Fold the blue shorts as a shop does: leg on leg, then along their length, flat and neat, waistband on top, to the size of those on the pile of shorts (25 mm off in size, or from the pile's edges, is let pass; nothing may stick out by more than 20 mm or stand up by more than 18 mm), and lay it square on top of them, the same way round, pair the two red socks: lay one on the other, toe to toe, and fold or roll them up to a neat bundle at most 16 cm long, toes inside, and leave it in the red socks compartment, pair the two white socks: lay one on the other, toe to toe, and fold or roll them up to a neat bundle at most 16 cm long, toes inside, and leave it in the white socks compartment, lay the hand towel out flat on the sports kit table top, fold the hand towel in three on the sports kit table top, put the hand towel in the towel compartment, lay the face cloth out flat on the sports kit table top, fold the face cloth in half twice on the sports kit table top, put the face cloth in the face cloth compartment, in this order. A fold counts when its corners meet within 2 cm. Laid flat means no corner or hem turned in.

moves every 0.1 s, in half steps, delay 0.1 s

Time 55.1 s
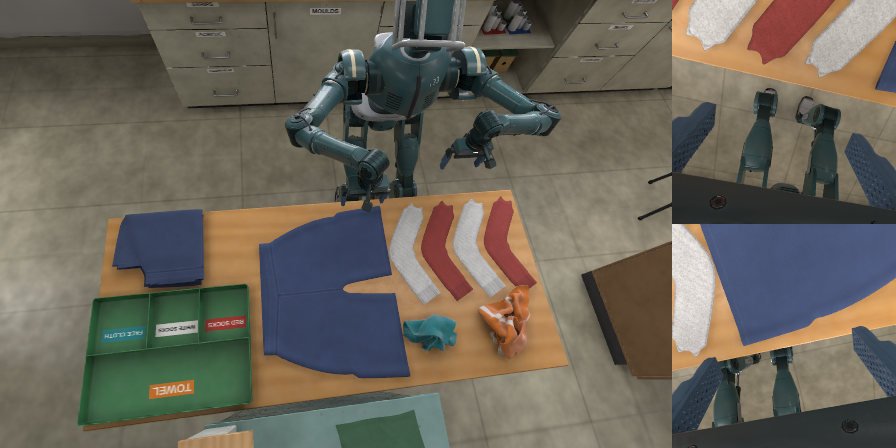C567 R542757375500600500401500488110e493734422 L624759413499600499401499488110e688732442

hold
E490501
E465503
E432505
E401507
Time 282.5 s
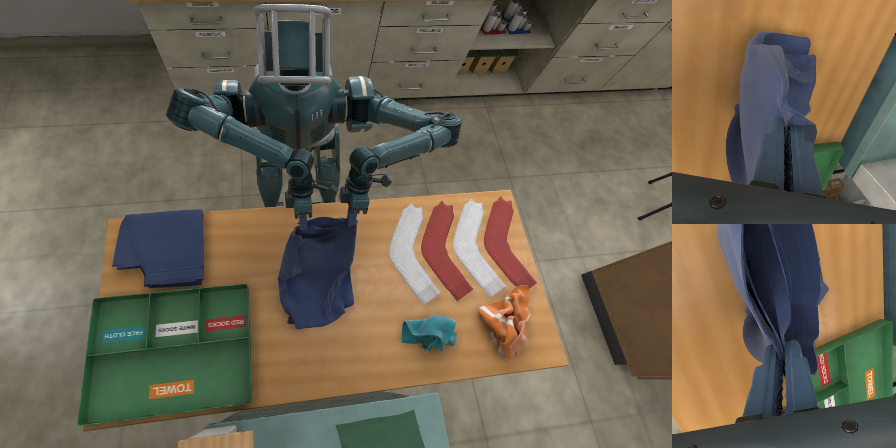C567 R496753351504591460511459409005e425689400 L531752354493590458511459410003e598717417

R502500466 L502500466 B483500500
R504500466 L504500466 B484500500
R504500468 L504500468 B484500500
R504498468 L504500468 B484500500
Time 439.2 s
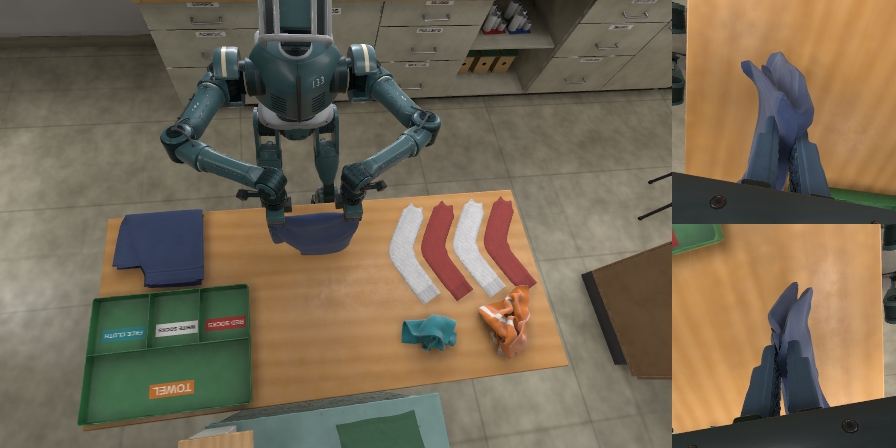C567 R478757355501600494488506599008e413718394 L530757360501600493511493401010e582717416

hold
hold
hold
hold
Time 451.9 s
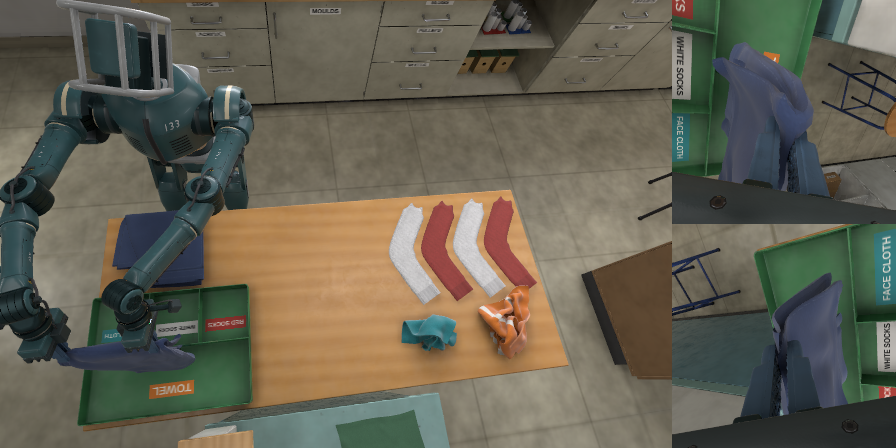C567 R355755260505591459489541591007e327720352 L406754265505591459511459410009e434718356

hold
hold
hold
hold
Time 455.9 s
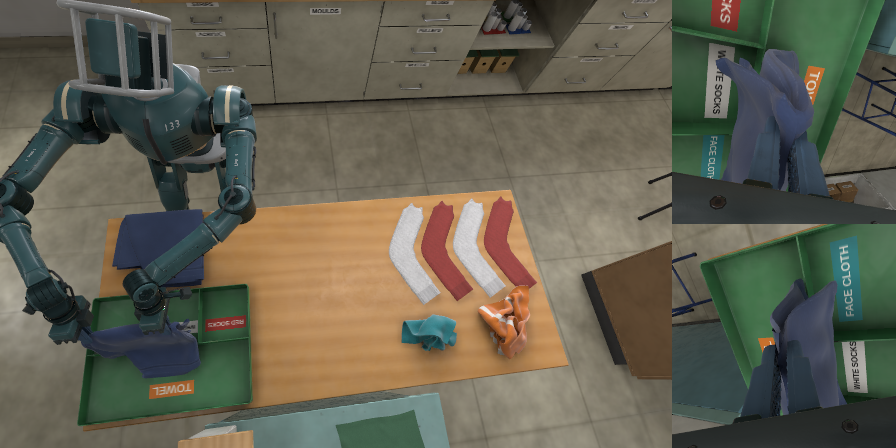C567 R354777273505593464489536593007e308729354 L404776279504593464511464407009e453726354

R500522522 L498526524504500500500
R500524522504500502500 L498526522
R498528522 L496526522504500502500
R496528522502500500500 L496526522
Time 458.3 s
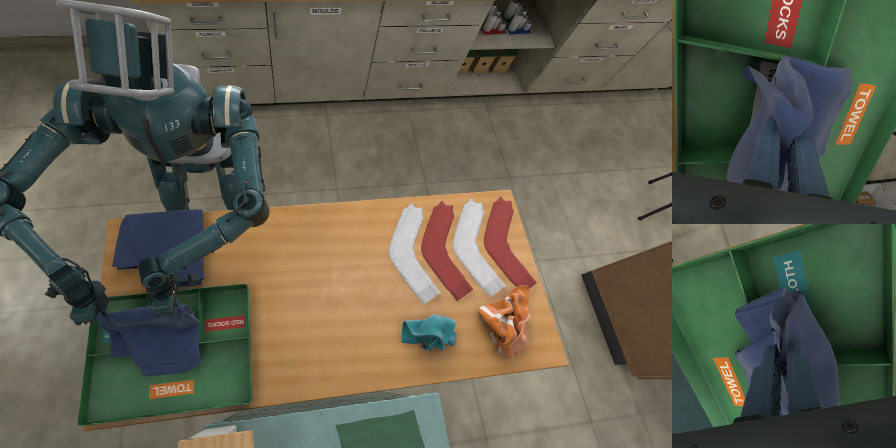C567 R353795288504595468489532594007e296737358 L403793294504595468511468406009e462733355

R494510521498498498500 L500516518498498500500
R496510518498498498500 L499514516498500500500
R497506512498500500500 L497508512498500500500
R500502504
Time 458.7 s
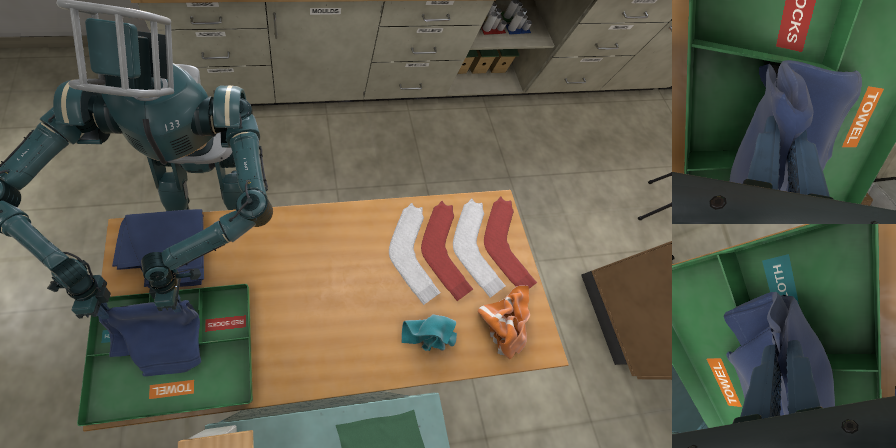C567 R352797292505594466488534593007e292738361 L402797298504594466511466407009e464734356

hold
L500500500
L500500500 B499500500
B492499500
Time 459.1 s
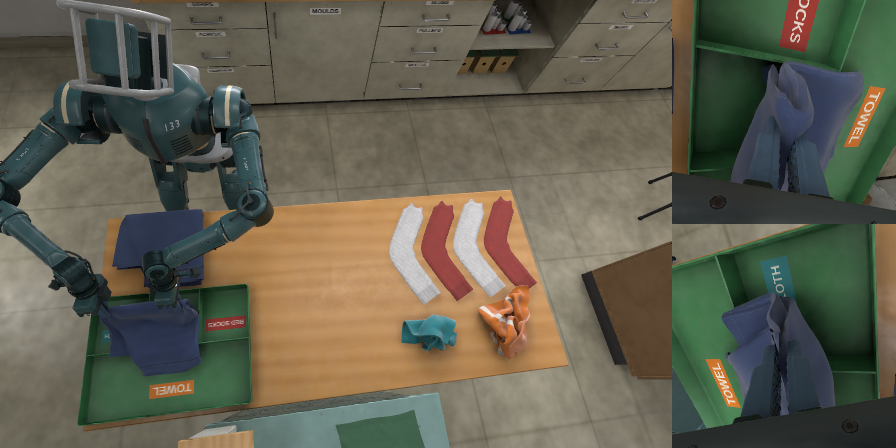C567 R352797293505594466488535593007e292738361 L402797299504594465512465407009e464734356

B478498500
B462497500
B450495500
B443494501
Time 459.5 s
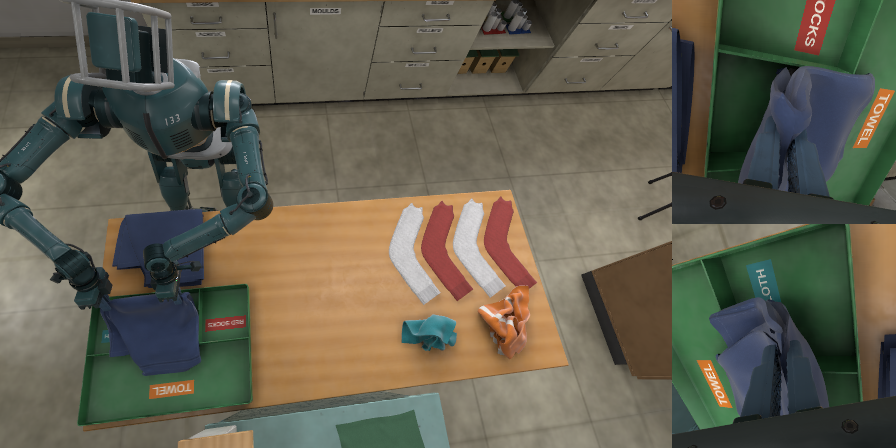C567 R351798301505594466488534593007e291738369 L401798306504594466512465407009e463734364

B443494501
B447495501
B458496500
B471498500
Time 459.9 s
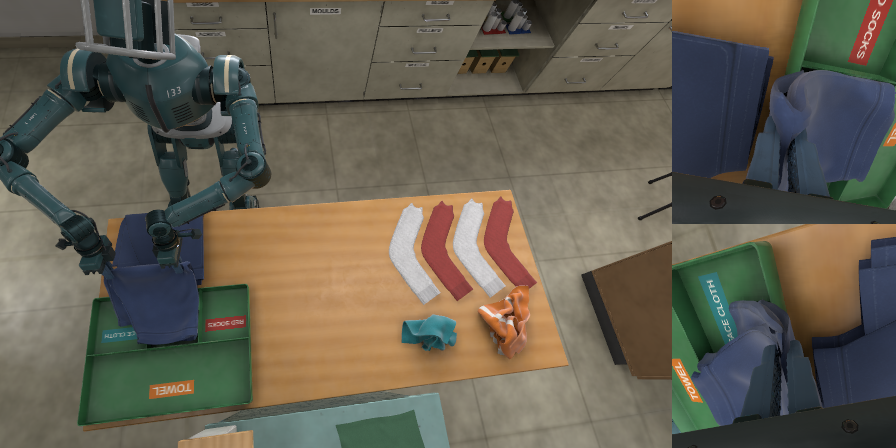C567 R348797325505594465488535593007e288738392 L398797331505594465512465407009e460734388

B487499500
hold
hold
hold
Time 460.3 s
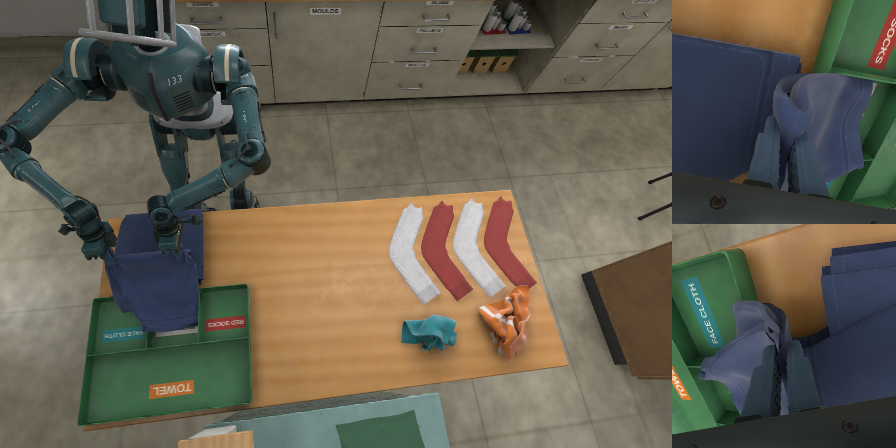C567 R347797333505594465488535593007e287738400 L398797339504594465512465407009e459734396

hold
hold
hold
R498506504 L500506504
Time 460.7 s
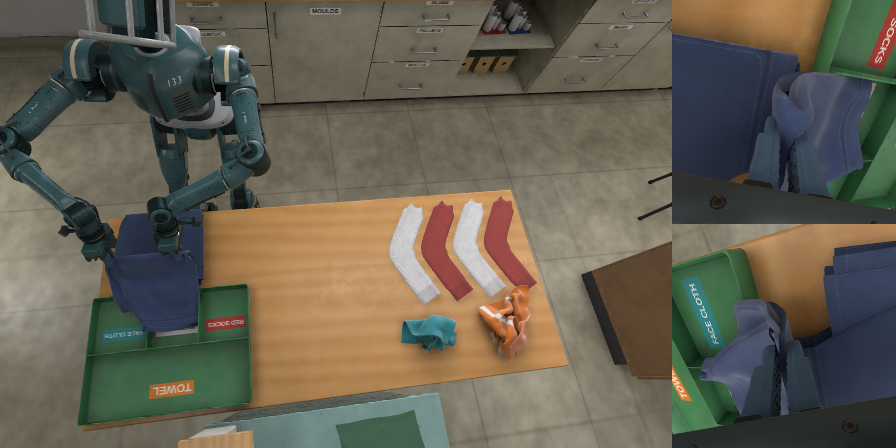C567 R347797332505594466488535593007e287738400 L398797338505594465512465407009e459734395

R499514508498500500500 L499512508498500500500
R497522512496500500500 L499522514496500500500
R497526514 L499528516494500499500
R498526518496500498500 L498528520
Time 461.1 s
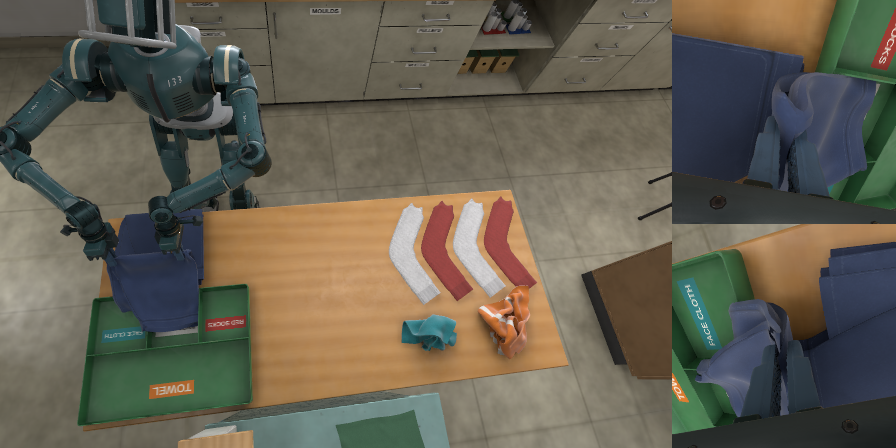C567 R347800334505593464488536593007e286739400 L398800340504593464512464408009e460735395

R498526520496500498500 L498522520496500498500
R498526522496502498500 L498520520494500501500
R498524522496502500500 L498518522494502501500
R496520524496500500500 L496518524494500499500
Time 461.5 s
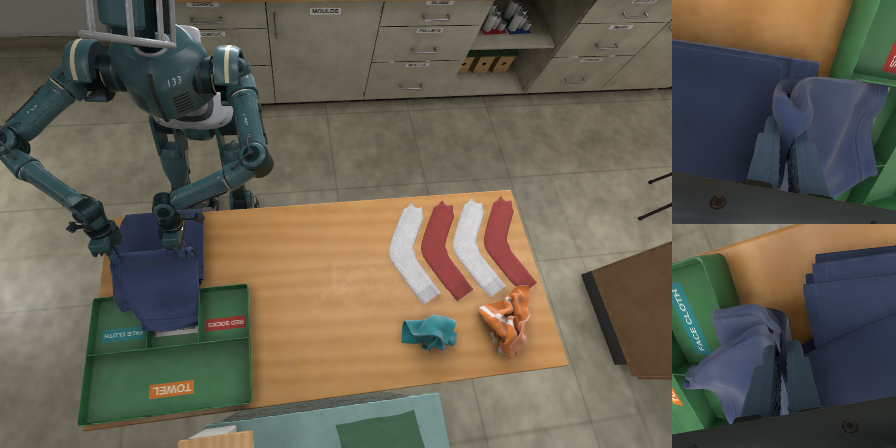C567 R347805337505592462489538592007e283742403 L397804343505592461511461409009e461737396

R496518524494500499500 L496518524494500499500
R496518524494500499500 L496518526492500499500
R498518526494500499500 L498518528492500499500
R497516528494500501500 L497516530492500499500
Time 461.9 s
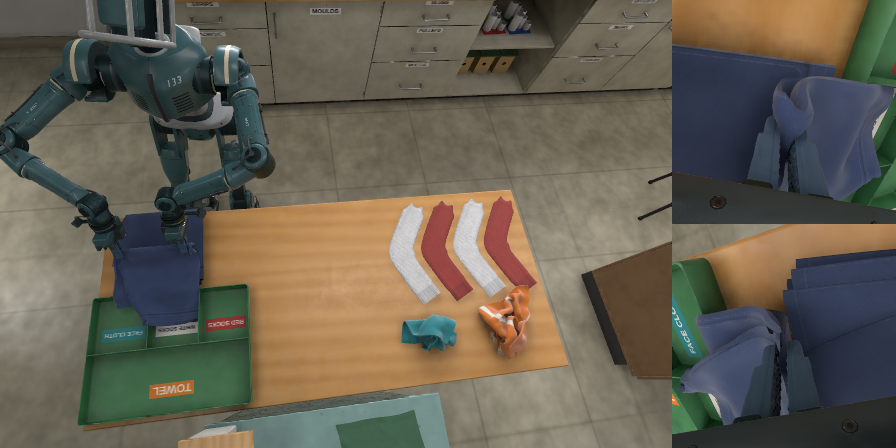C567 R346810343505591458489542590007e280744405 L396809349506589456510455411009e462739396

R497514530494500501500 L495516531492500499500
R497510530494500499500 L495512531492500501500
R499510530494500499500 L497510530492500501500
R497508530492500499500 L497508530492500499500
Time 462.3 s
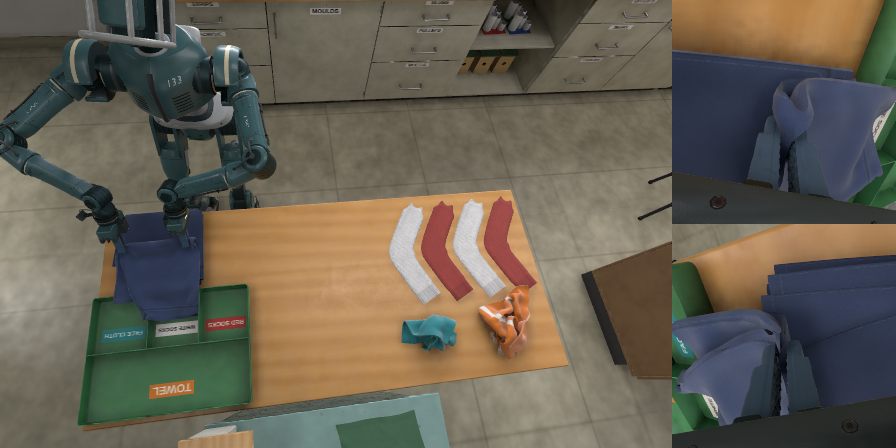C567 R345813349506589454490546588007e277746408 L396812355506587450510450414009e463741397

R497508530492500499500 L497508532490500499500
R497508530494500499500 L497506530490500499500
R497508532494500501500 L499506530492500499500
R497506532492500501500 L499506530492500499500
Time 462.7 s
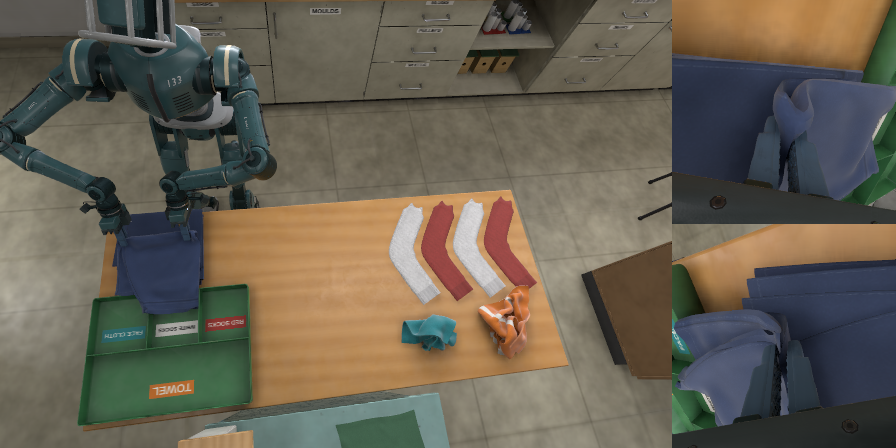C567 R345815355506586449490551585007e273748411 L395814362507583444510444418009e462743397

R495508533492500499500 L497506532490500499500
R493508533492500499500 L495506533490500499500
R495508533494500499500 L497508532492500499500
R495506531494500499500e489502513 L497506532492500499500
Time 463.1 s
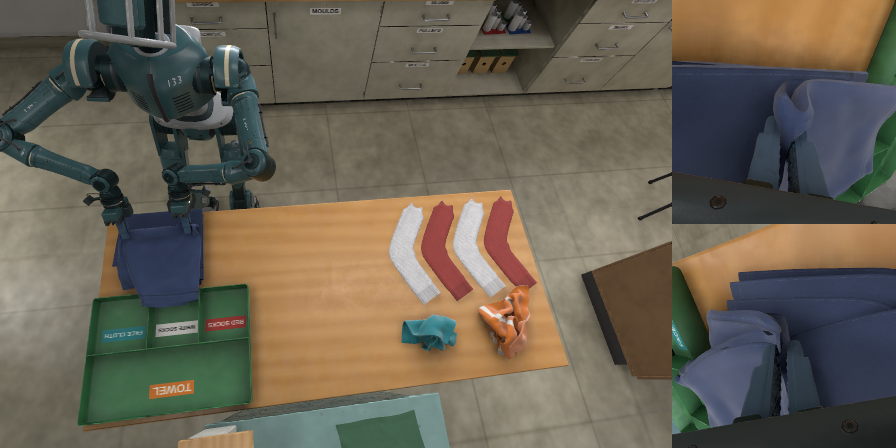C567 R344816362507583444490556582007e270750415 L394815369507579439509438422009e461746397

R495504531494500501500 L497504534492500499500
R495502531494500501500 L497504532492500499500
R495504533494500501500 L497504530492500499500
R497506530494500499500 L497506530492500499500e480512498
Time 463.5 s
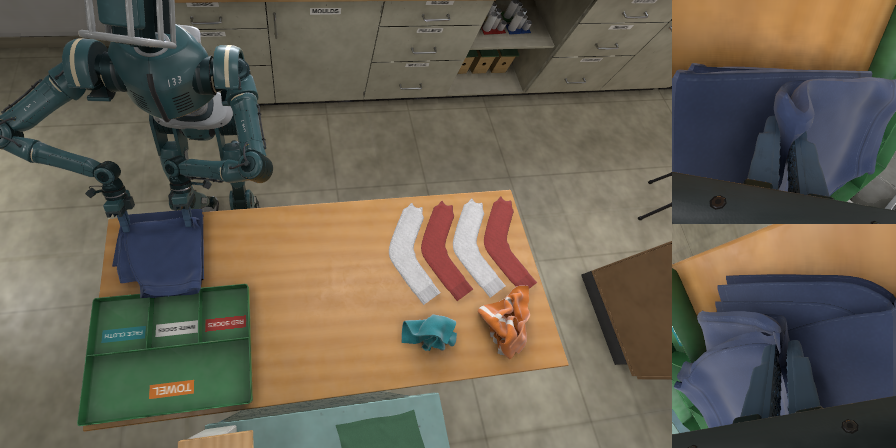C567 R343817369507580441490560580007e268751418 L394816375508575434509434426009e459749397

R501506530494500499500e497504506 L497506532494500499500e480510498
R515504529496498496500e517464470 L496506526494500499500
R512502523498498498500e537414439 L498504520
R491500511498502502500e537406444 L496504518496500500500
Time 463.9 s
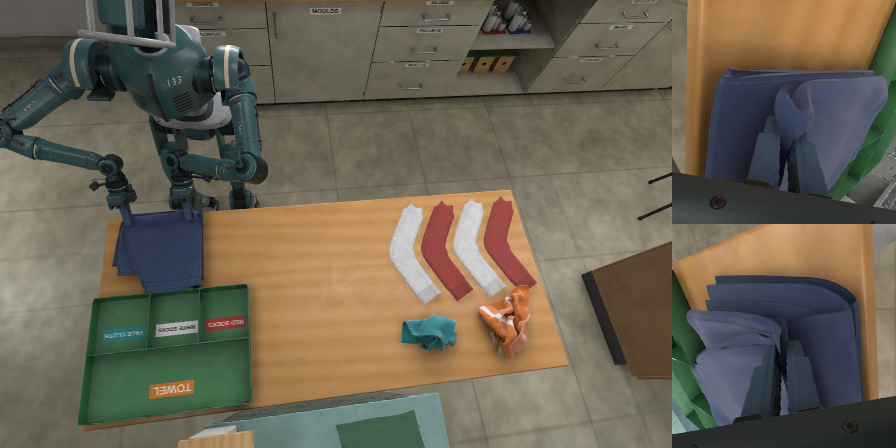C567 R343818375508578438491563577007e268750417 L393817381508571431508430429009e455751396

R484500505e522442472 L496502518e482500498
Re507480491 L495500514498500500500e482492496
hold
hold
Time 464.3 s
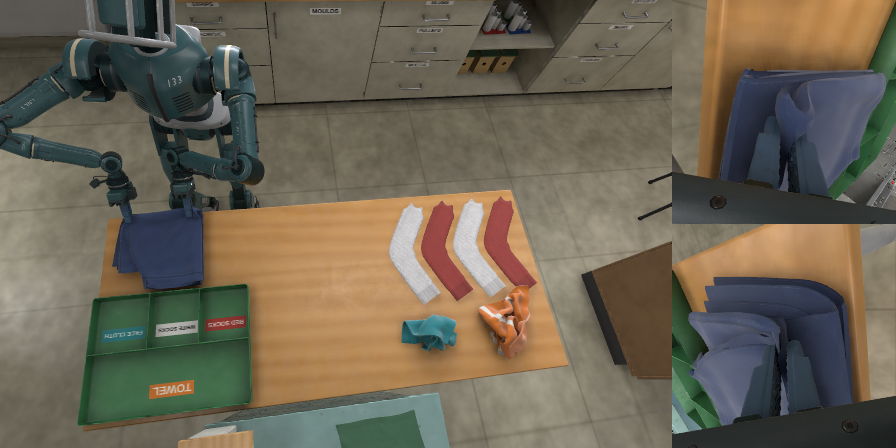C567 R342818377508577437491564576007e273737410 L392818385509569428509428431009e452752396

R500500500
hold
R498500502
R496500504502500502500e493506507 L498500502e490492497
R493500509e487510513 L494500505e484490495
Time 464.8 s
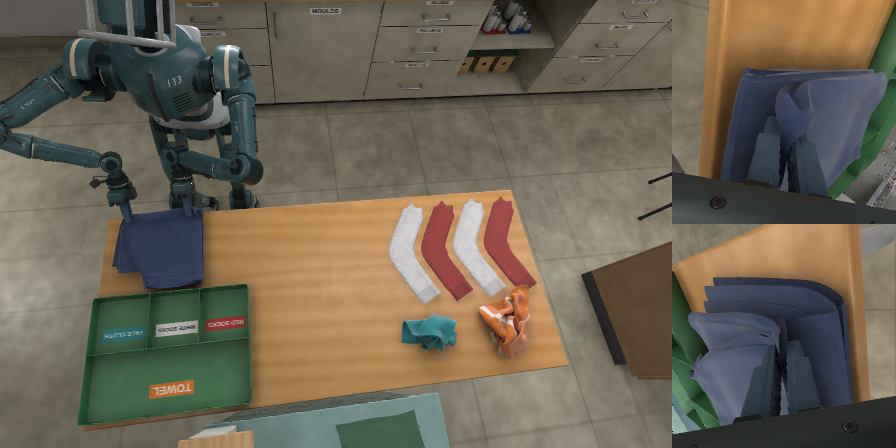C567 R342818377508577437491564577007e273737410 L392818385509569428509428431009e451752396

R493500511504500500500e485510515 L492500505e480488496
R491500513504500500500e485510515 L492500505e486486495
R491502515504500502500e483510516 L494500505
R491502513504500502500e485510515 L494502505
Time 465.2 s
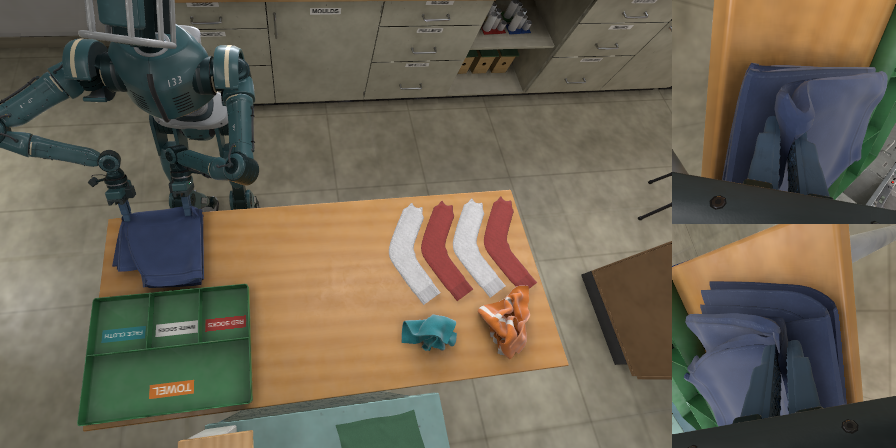C567 R341818379507579439490562578007e270739413 L391818386509569428509428431009e448749395

R491502513504500502500e483508516 L494502503
R491500513504500500500e485508517 L494502503
R493502511e485508515 L494502503
R495502507502500500500e491506511
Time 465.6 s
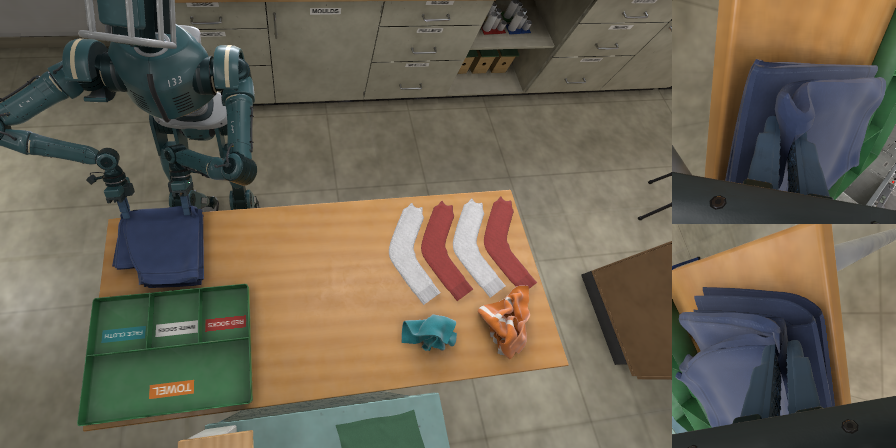C567 R339818382507580441490560580007e267741416 L390818387509569428509428431009e447749395

Re498504504
hold
hold
hold
R500498502 L502496502
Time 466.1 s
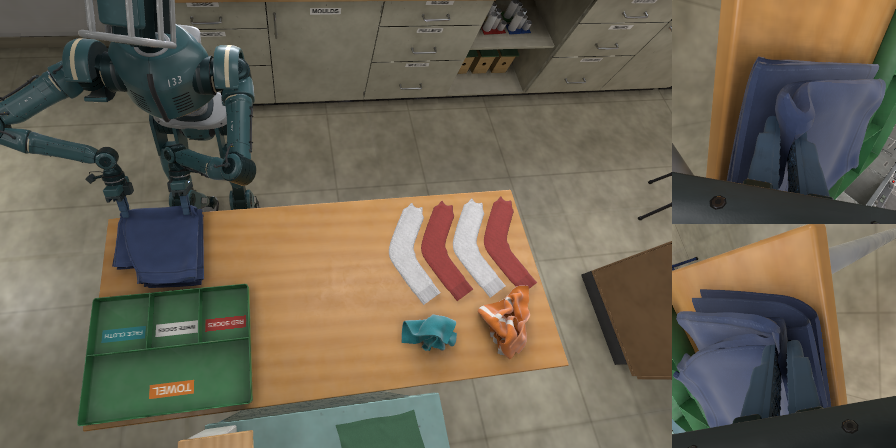C567 R339819382507581441490559580007e266742417 L390818387509569428509428431009e446749395

R500496502 L502494504
L502494504
hold
hold
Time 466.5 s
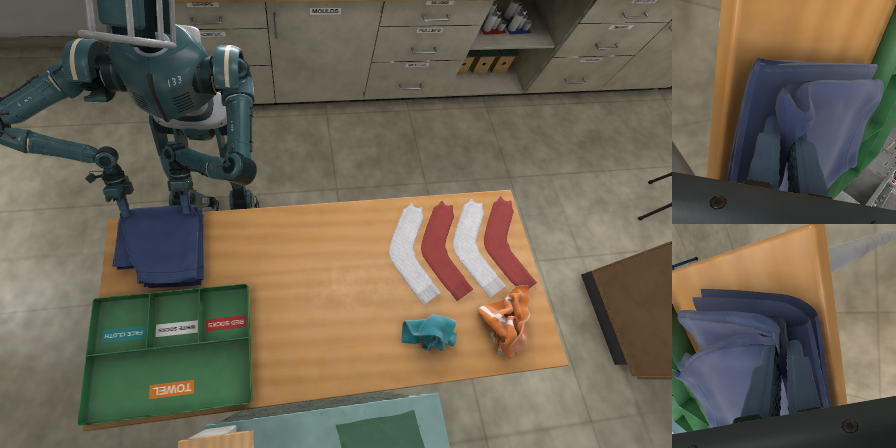C567 R339818383507581442490559580007e266742417 L390817387508569428509428431008e447749395

hold
R500498500500500500515 L500500500500500498514
L500498500
R498496500 L500496500
L500496500
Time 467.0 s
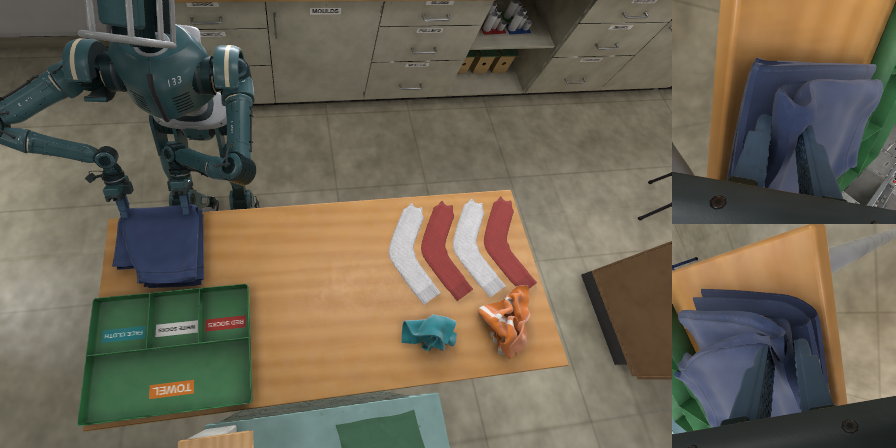C567 R339818383507581442490559580022e266741418 L390817387509569428508428431023e446749395

L500498500
hold
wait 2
R501496508506500501500 L499498512504500502500
R502492520514500503500 L496496526508500501500
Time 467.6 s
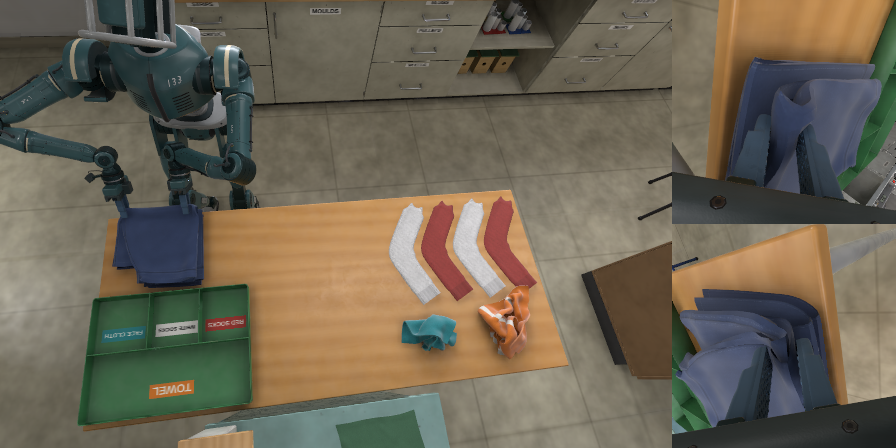C567 R339817383507581442490559580022e266741418 L390816387509569428508428431023e446749394

R500486528520500502500 L495490539516500503500
R499480532522500502500 L494482543522500504500
R497472528524500504500 L493474537526500504500
R498466524526500504500 L495468531530500503500
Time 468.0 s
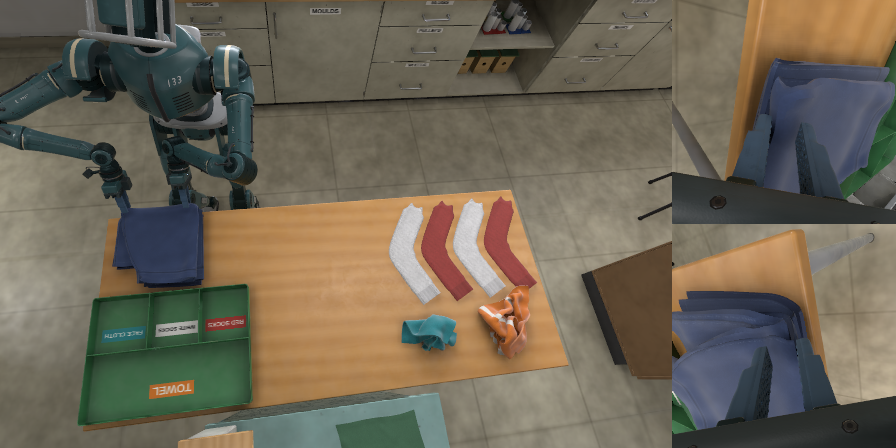C567 R339815388506588452489548587022e265737418 L389814394508577436509436424022e448748395

R499460512524500504500 L503460516532500503500
R498456500522500504500 L510456501532500503500
R499452490522500504500 L515452491532500503500
R501456488524500502500e508458495 L517454486532500503500
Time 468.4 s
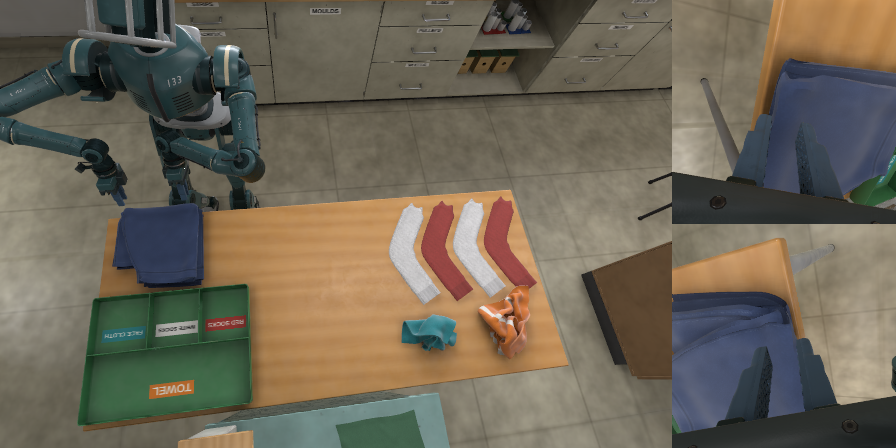C567 R338808391504594467488533594022e265730418 L389807398506588453510452413022e455743395

R501466484522500502500e513468491 L514464481531500505500
R500478478520500502500 L512474475528500503500
R503486468518500502500 L509484467526500504500
R504488459516500503500 L506490457524500504500
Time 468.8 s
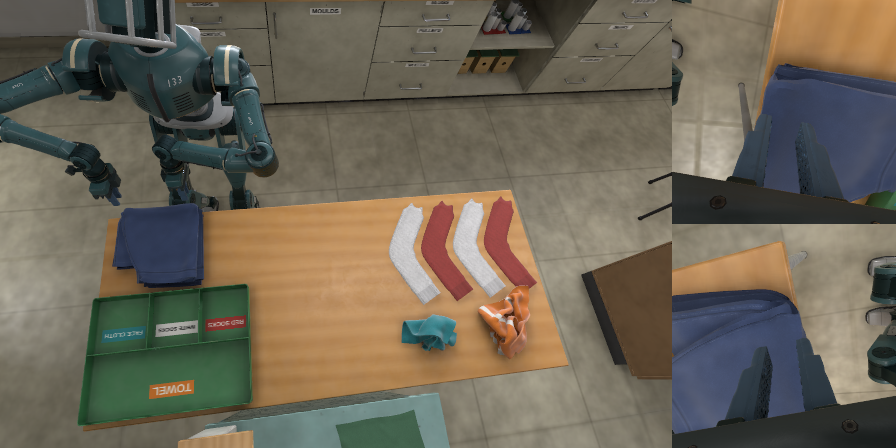C567 R338799387502599484488516598022e267724417 L393798394503597477511477403022e466738397

R506490455514500503500 L508494453522500504500
R506494455514500501500 L506496455520500502500
R504498457512500501500 L506498459516500501500
R503500464508500501500 L505500467510500501500
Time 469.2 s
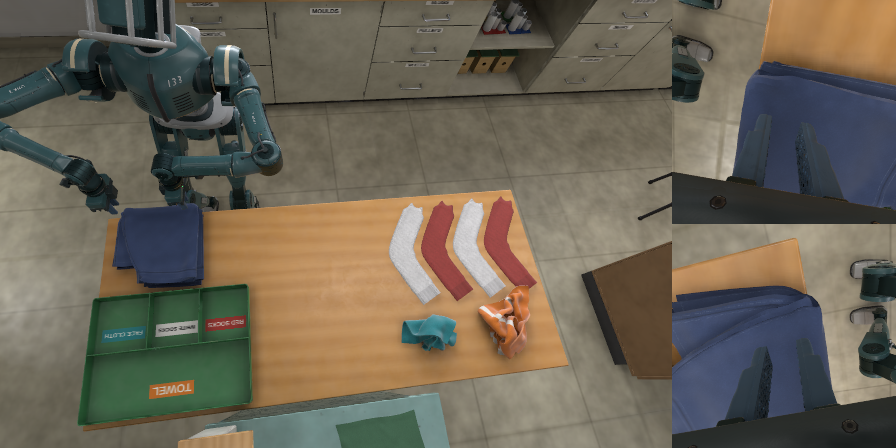C567 R339797378501600496487504599022e273723412 L394797385501600494512494401022e469738398

R502500480 L502500482506500501500
hold
hold
hold
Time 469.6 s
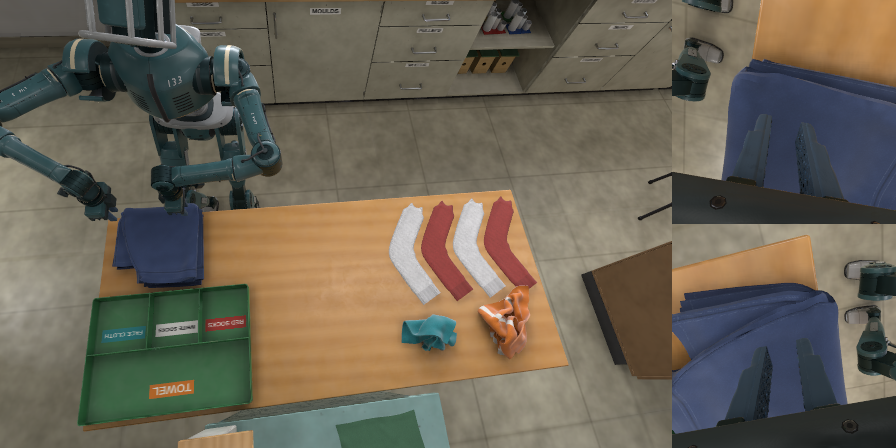C567 R340797373500600500487500599022e275723409 L395797380500600500512500401022e468739398

hold
hold
R498500498
hold
hold
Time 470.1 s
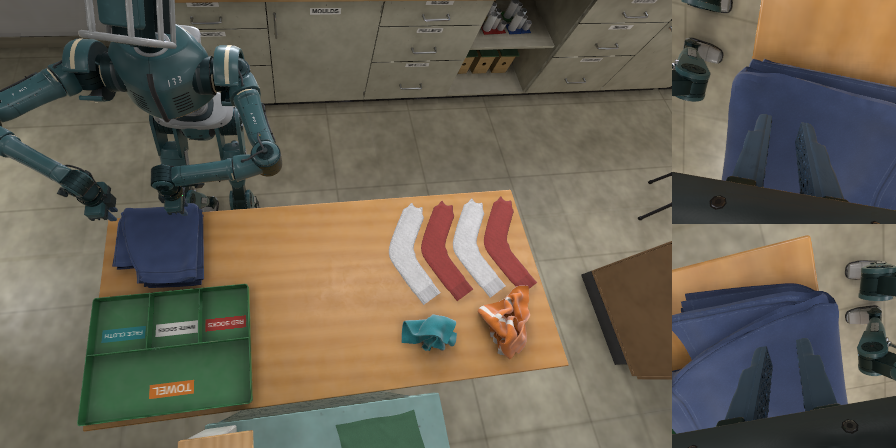C567 R340797373500600499487501599022e275723409 L395797380500600499512499401022e468739398

hold
R501498492500492500538 L503498492500508500538
R502496482500482500500 L504494482500518500500
R508496473500472500500 L504492474500528500500
R509496469500468500500 L503494468500534500500
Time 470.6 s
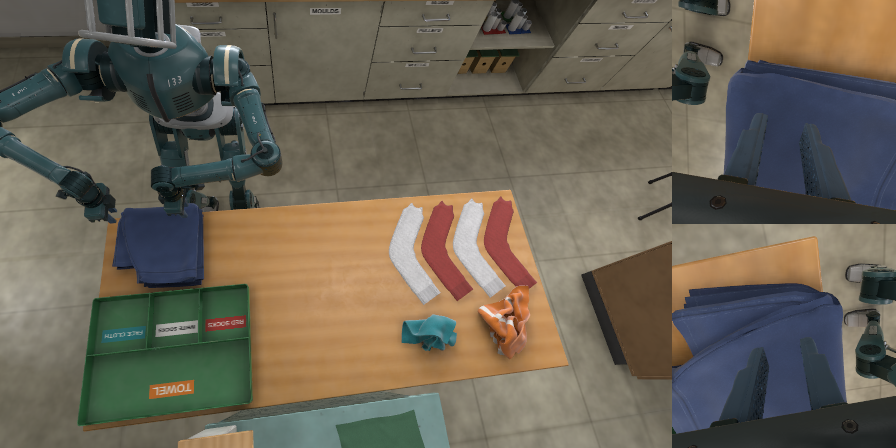C567 R340796371500600500481500598033e276723408 L395796378500600499506499400034e468738398

R509496467500466500500 L503494466500536500500
R509496465500464500500e523496484 L505494463500536500500
R511496465500464500500 L507496463498536500500
R511496463500464500500 L507498461498536500500
